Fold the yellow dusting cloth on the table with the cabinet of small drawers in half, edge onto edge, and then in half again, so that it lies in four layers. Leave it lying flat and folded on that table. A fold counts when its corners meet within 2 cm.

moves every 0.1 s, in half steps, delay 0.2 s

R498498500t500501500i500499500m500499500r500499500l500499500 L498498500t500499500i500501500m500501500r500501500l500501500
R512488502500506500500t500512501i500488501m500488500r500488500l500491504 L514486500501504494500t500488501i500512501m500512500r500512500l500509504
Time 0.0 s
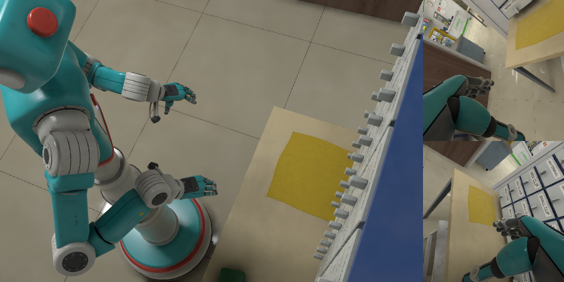C565 R460755336500600500593500538063t510492581i514569582m503570583r492570580l481569568e401727298 L447760395500600500407500462063t510508581i514431582m503430583r492430580l481431568e386740415

R535472507500514500500t500513501i500487501 L542468499504512487500t500487501i500513501
R554460510500520500500t500513500i500488500m500488500r500489500l500492503 L565452500507516481500t500487500i500512500m500512500r500512500l500508503
R564454510500524500500t500510500i500491500m500490500r500490500l501491501 L577444500508518476500t500490500i500509500m500510500r500510500l501509501e568480522
R568450509500526500500t500504500i500499500m500498500r500494500 L579442498506520475500t500496500i500501500m500502500r500506500e569474526
R569446511500528498500t500504500i500496500m500495500r500495500l500495500 L579440500506522475500t500496500i500504500m500505500r500505500l500505500
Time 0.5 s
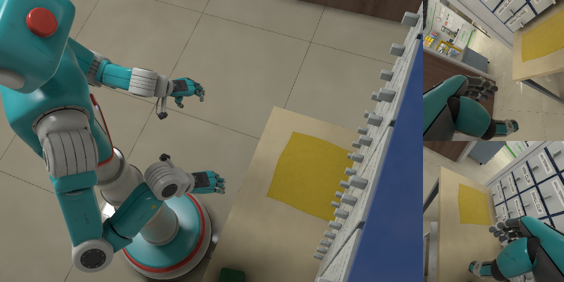C565 R470748338499600500597501525038t510507582i514554583m503556583r492556580l482558572e414731302 L460751395513599504405513472038t510493582i514446583m503444583r492444580l482442572e397738416

R567446512500528498500t500506499m500499499 L577438500504522475500t500494499m500501499r500502500
R564448510500526498500t501512498i500494499m500497499 L579438498504520473500t501488498i500506499m500503499e560462521
R566448510500526500500t500503500i500498500 L579440498502520473500t500497500i500502500m500501500e558458521
R568448509500526500500t500497501i500501500m500499501 L579440502502520473500t500503501i500499500e553458512
R569448511500526498500i500502500m500499501 L579440502502522473500i500498500
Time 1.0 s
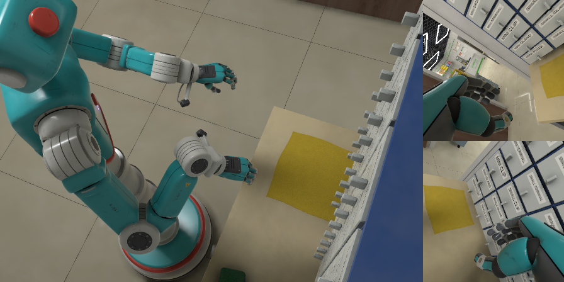C565 R489735340500600500600500501023t510517581i514549583m503552582r492551580l482553572e438729311 L483736394535593503407535492023t511483581i514451583m503448582r492449580l482447572e413730421

R566448510500526498500t500496500 L579440500500522474500t500504500
R566446510500526498500 L579440500498520474500
R566446510500526498500 L579440500498520472500
R564448510500526498500 L575442500498520474500
R560452511500524500500 L571446501496520476500
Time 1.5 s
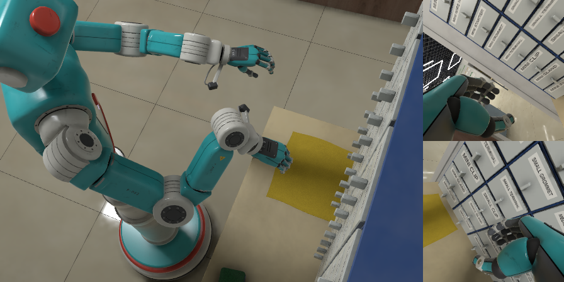C565 R508722343500600500597500477030t510511582i514551583m503551583r492551580l482553572e455718322 L505720394556583494418556508030t510489582i514449583m503449583r492449580l482447572e425718420

R554456510500522500500 L565452500497518478500
R546462509500520498500 L554458497495516481500e541416479
R529472506500514498500 L535468503496510486500
L511480508499502492500
R498496500
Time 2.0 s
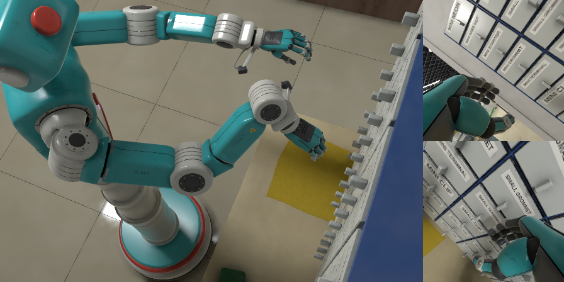C565 R522712345500600500591500459030t510511582i514551583m503551583r492551580l482553572e464704332 L523709393568572482431570518030t510489582i514449583m503449583r492449580l482447572e435700416

hold
L488500500
hold
hold
R494498501
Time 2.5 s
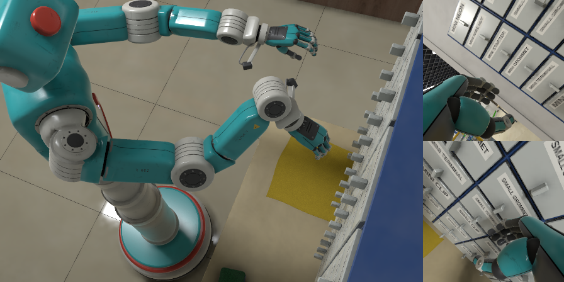C565 R523711345500600500591500459030t510511582i514551583m503551583r492551580l482553572e464703333 L524708394568571483432571518030t510489582i514449583m503449583r492449580l482447572e435699416

hold
Re504486485
Re506476471
Re505472469
Re504470475
Re502468477
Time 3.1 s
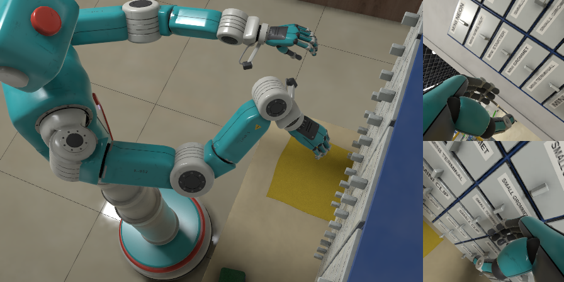C565 R523711345500600500591500459030t510511582i514551583m503551583r492551580l482553572e464700327 L524708394568571483432571518030t510489582i514449583m503449583r492449580l482447572e435699416

Re503466481
Re501466484
Re500466486
Re500464490
Re501466496
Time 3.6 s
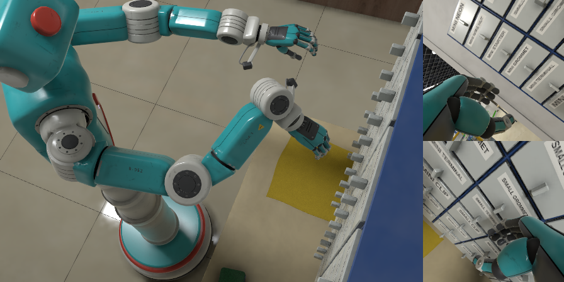C565 R523711345500600500591500458030t510511582i514551583m503551583r492551580l482553572e464691320 L524708394568571483432571518030t510489582i514449583m503449583r492449580l482447572e435699416

Re499464496
Re500470498
hold
hold
hold
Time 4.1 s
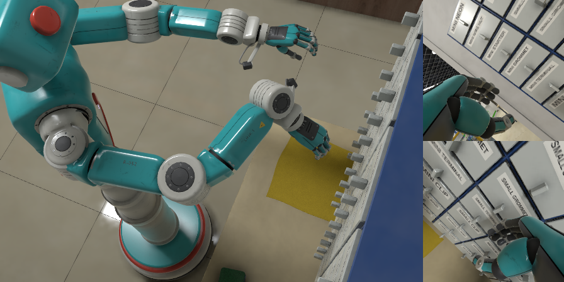C565 R523711345500600500591500458030t510511582i514551583m503551583r492551580l482553572e464684318 L524708394568571483431571518030t510489582i514449583m503449583r492449580l482447572e435698416

hold
R494504501e503506508 L489502498e502506498
R494510501e504518510 L489510498e501516496
R496518501e504530510 L490518500e502524498
R496526501e504538510 L490524500e502530498
R494532501e504544510 L490532500e502536498
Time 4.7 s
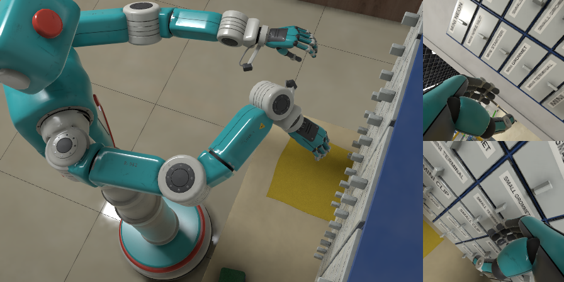C565 R523714345500600500591500458030t510511582i514551583m503551583r492551580l482553572e464687318 L524710394568571482431571518030t510489582i514449583m503449583r492449580l482447572e435702416

R494538501e505550507 L490538500e502542498
R494544501e505556507 L490546500e502548498
R494552501e505560507 L490552500e502552498
R496552501e505558507 L490550500e502552498
R496548501e505554507 L489546498e502550498
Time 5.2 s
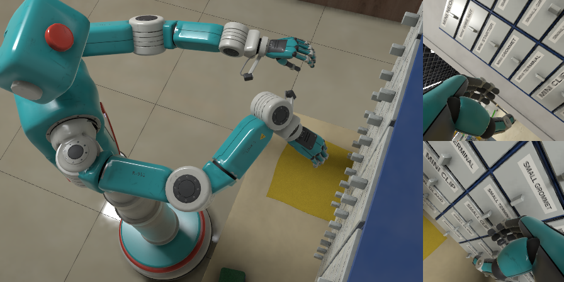C565 R523725345500600500591500459030t510511582i514551583m503551583r492551580l482553572e465701318 L524722394568571483431571518030t510489582i514449583m503449583r492449580l482447572e435714416

R496542503e505550507 L489542498e502546498
R494540501e505548507 L492540499e502542498
R494538501e505546507 L492538499e504542499
R496542501e505550507 L492542499e504546499
R496544501e505552507 L490544500e502548500
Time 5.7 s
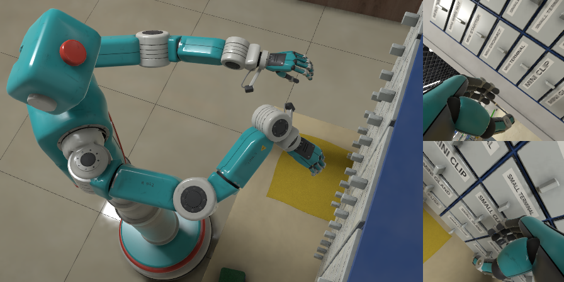C565 R523737345500600500591500459030t510511582i514551583m503551583r492551580l482553572e465714318 L524734394568571483432571518030t510489582i514449583m503449583r492449580l482447572e435727416

R494540501e505546507 L492538499e502544500
R494540501e505546507 L492538499e504544499
R496542501e505550507 L492544499e504546499
R496542501e505550507 L492544501e504546499
R496540501e505546507 L492540501e504544499
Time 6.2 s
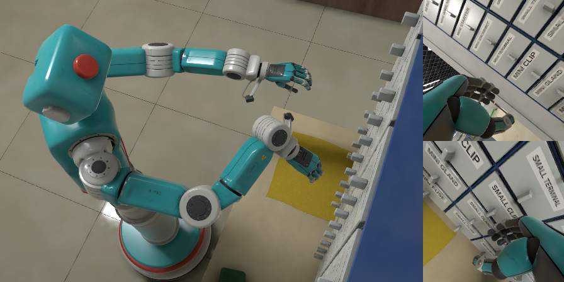C565 R523749345500600500591500459030t510511582i514551583m503551583r492551580l482553572e466727318 L523745393568571483432571518030t510489582i514449583m503449583r492449580l482447572e436741417

R496538501e505546507 L492538499e504542499
R494538501e505546507 L492538499e504542499
R494540501e505546505 L494538501e504542499
R496540501e505546507 L494538501e506542499
R496538501e505546507 L494538499e504542499
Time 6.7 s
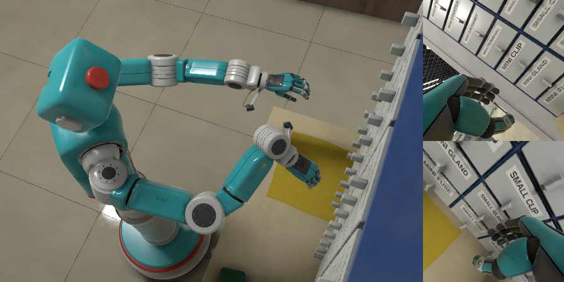C565 R523760345500600500591500459030t510511582i514551583m503551583r492551580l482553572e467739318 L523756394568571483431571518030t510489582i514449583m503449583r492449580l482447572e436753417

R496538501e505544507 L494538499e504542499
R496538501e505544507 L492538499e504542501
R496536501e505544507 L494538499e504542501
R496540501e505546507 L494540501e506544499
R496542501e505548505 L494542501498500500500e504546499
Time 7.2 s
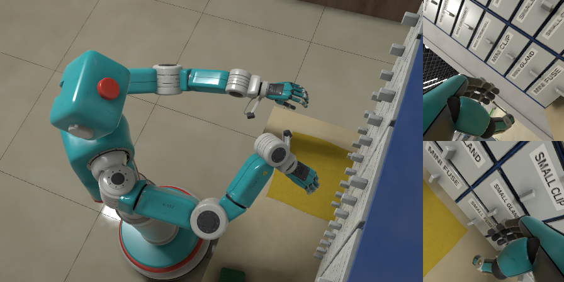C565 R523770345500600500591500459030t510511582i514551583m503551583r492551580l482553572e467751318 L523767394568571483432571518030t510489582i514449583m503449583r492449580l482447572e436766418

R496540501e505548505 L494540499e504544499
R496538501e505546507 L494536499e506542499
R496538501e505546507 L494536499e506542499
R496538501e505546505 L494538501e506542499
R496536501e505544505 L494538501e506542501
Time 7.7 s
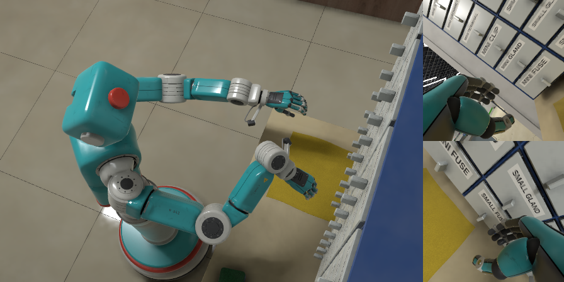C565 R523781345500600500591500459030t510511582i514551583m503551583r492551580l482553572e468764318 L523778393568571482431571517030t510489582i514449583m503449583r492449580l482447572e437778418

R496536501e507546507 L494536501e506542501
R496538501e507548507 L496538501e506544499
R496542501e505550507 L496540501e506546499
R496542501e505552507 L494542499e506548499
R494538501e507550507 L494538499e506546499
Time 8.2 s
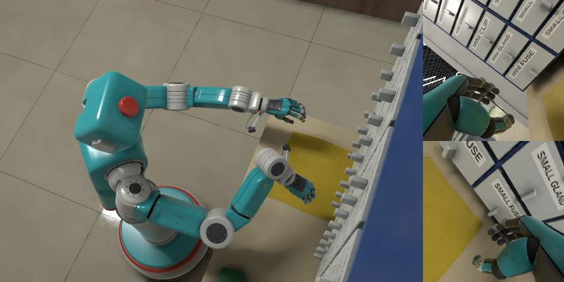C565 R523792345500600500591500459030t510511582i514551583m503551583r492551580l482553572e469776318 L523788394568571482431571517030t510489582i514449583m503449583r492449580l482447572e438791419

R494530501e507546509 L496530501e508542499
R496524501e507540509 L496524501e508536501
R496516501e506530509 L494516499e506526499
R496508501e504520510 L494508501e504512497
Re501510508
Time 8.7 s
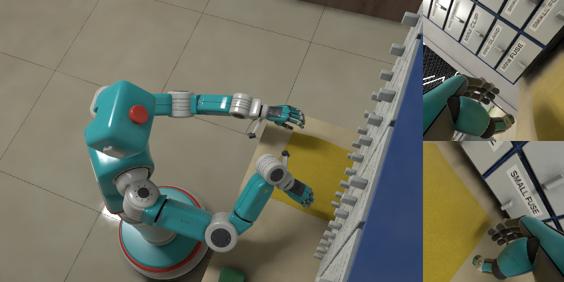C565 R523800345500600500591500459030t510511582i514551583m503551583r492551580l482553572e471788319 L523796394568571482431571517030t510489582i514449583m503449583r492449580l482447572e439802419

hold
hold
hold
Re501484494
Re499470484
Re499464482
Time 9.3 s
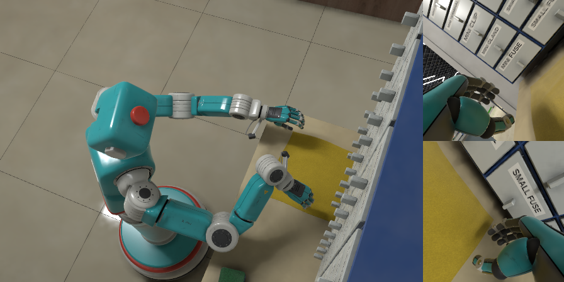C565 R522800345500600500591500459030t510511582i514551583m503551583r492551580l482553572e471788318 L523797394568571482431571517030t510489582i514449583m503449583r492449580l482447572e439803419

Re500462486
Re498462488
Re496466490
Re497468494
Re500470500
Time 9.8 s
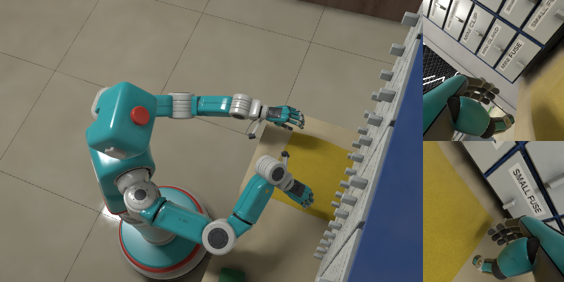C565 R522800345500600500591500459030t510511582i514551583m503551583r492551580l482553572e470778314 L523797394568571482431571517030t510489582i514449583m503449583r492449580l482447572e439803419

Re500468502
Re500470500
hold
hold
hold
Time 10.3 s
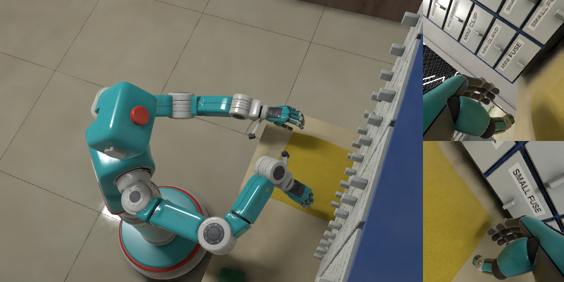C565 R522800345500600500591500459030t510511582i514551583m503551583r492551580l482553572e469770312 L523797394568571482431571517030t510489582i514449583m503449583r492449580l482447572e439803419

R502520498 L510518496e508486497
R506540497 L525540494e513476494
R508548497 L530548495e519470489
R506546497 L524544498502500498500e518470483
R502536498 L510534500e512478484
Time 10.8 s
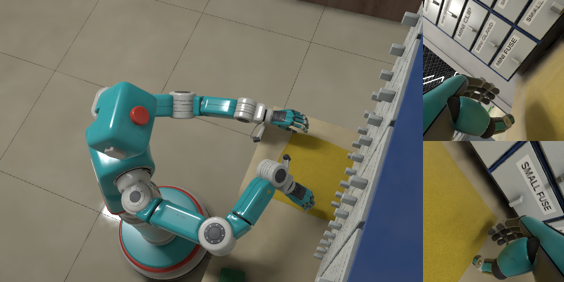C565 R524807344500600500591500458030t510511582i514551583m503551583r492551580l482553572e469773313 L528804393568571482431570518030t510489582i514449583m503449583r492449580l482447572e441800418

R498524498 L498524500e505490491
R496516501 L492516501e503496495
R496512501 L492512501e503496495
R496506503 L492506499e503496495
R494504501 L489502498e500502500
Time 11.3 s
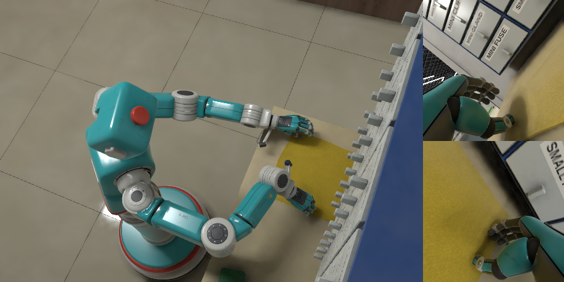C565 R525814344500600500591500459030t510511582i514551583m503551583r492551580l482553572e469775313 L530810393569570483432571518029t510488582i514449583m503449583r492449580l482447572e442797416

R484504503500498500500 L477502498500498502500t500503500e487524510
R472504502500496500500 L462500500500496500500e475544520
R460504502500494500500t500498500 L450498502500494500500t500505501e467550523
R456504503500494500500 L444498503500492500500t500506501e463548520
R454504503500494502500t499497501 L442500503500492500500e462546514
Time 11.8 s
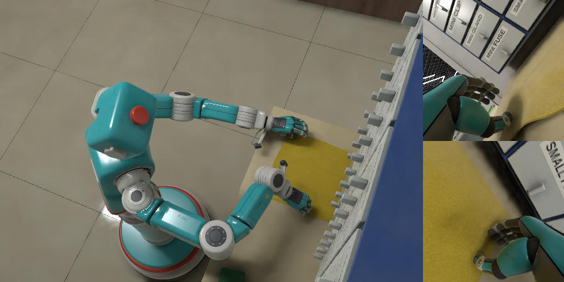C565 R520814344501600500592499461028t510513582i514551583m503551582r492551580l482553572e468776310 L524811393569571484431571516027t510486581i514449583m503449583r492449580l482447572e437805419

R452504504500494502500t499497501i500499500 L442500505500494500500t500506501
R454504503500492500500t499497501m500500501 L444500505500494500500
R456504503500492500500 L448500504500494500500t500507501
R462504502t499495500 L454502503500494500500t500507500
R468504501500496502500 L464500502500496502500t500508500
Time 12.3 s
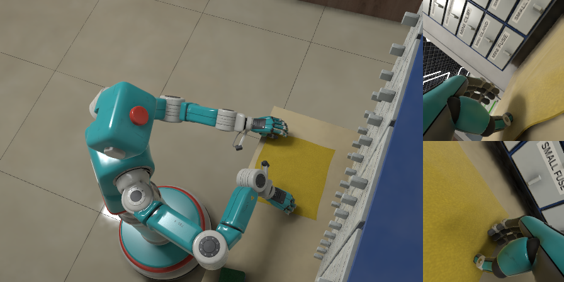C565 R509813345501600500594499467028t510513582i514550583m503551583r492551580l482553572e464776304 L510811394570571489430571512028t510486582i514449583m503449583r492449580l482447572e427816423

R478504501 L489492498502502512500t500509500
L515486494504506524500
R496504501 L529488491505508530500t500507500
Rt501497501i500501500 L529492489505510532500t500501500
Rt501498501 L527494490507510531500t500496500
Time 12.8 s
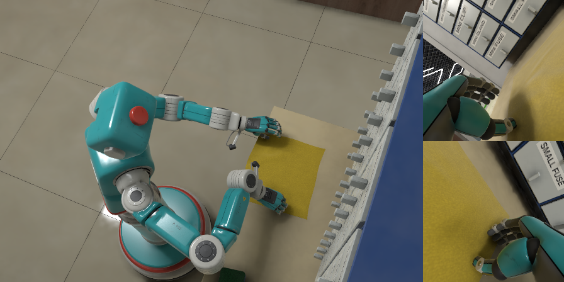C565 R505814345500600500595500468030t509510582i514550583m503551582r492551580l482553572e463776303 L509809393559580489421560515036t510495582i514449583m503449583r492449580l482447572e431812424

L527496492507510531500t500494500
L527498490507510531500
L526500488509510531500
Rt501498500 L526502488509510531500e536424460
L521502493508508525500e530424459
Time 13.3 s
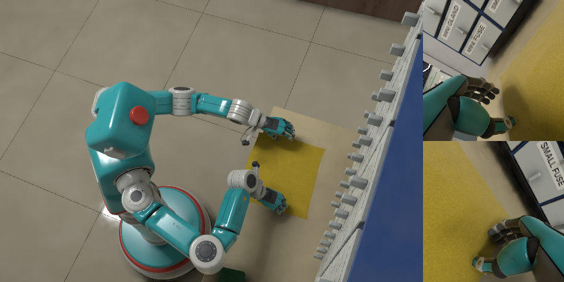C565 R505813345500600500595500468031t509510583i514551583m503550583r492551580l482553572e463776303 L516810390532594491409533526031t510490582i514449583m503449583r492449580l482447572e442797419

Rm500501500 L510500498504504515500
Rt501499500
L496500501500500500500
hold
Rm499501501
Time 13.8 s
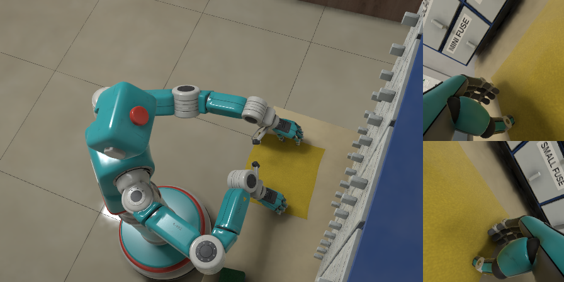C565 R505814345500600500595500468031t510510582i514551583m503551582r492551580l482553572e463776303 L520810389520598494407521531031t510489582i514449583m503449583r492449580l482447572e446786413

L494498501
hold
Rt502499500 L494502501
L494508501
Rm500502501 L496512501500502500500
L496512501
L494508501
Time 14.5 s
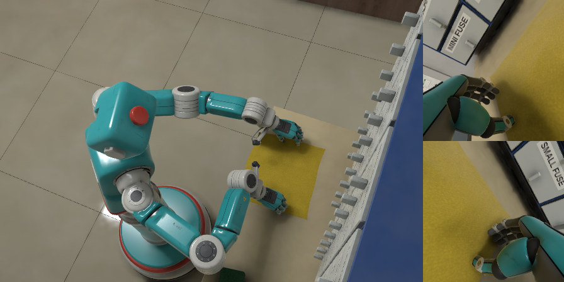C565 R505814345500600500595500468031t510510582i514551583m502551582r492551580l482553572e463776303 L520812389520598494407521531031t510489582i514449583m503449583r492449580l482447572e446787413

Rt501500500 Le502498502
R490504504 L488504504503500506500
R477504508 L479506507507500517500e501484506
R465504512 L469506511508500525500e501482506
R461504512 L464506514508500527500t501506501e501484508
